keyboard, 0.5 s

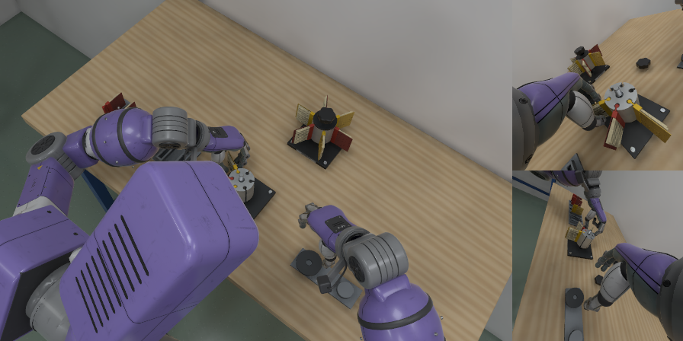R 147 850 298, -1 100 2, -38 -2 92, 73, tips 15 3 125, 24 91 126, 6 91 125, -10 40 66. L -25 928 511, 10 99 -9, -86 4 -51, 19, tips 15 -30 124, 23 -64 125, 6 -64 125, -10 -40 62. Base. Camera 1852, 3 88 47, 100 -3 0

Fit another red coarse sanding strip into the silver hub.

L> a7 r52 w5 z2 index 0 -1 0 ring 0 0 2
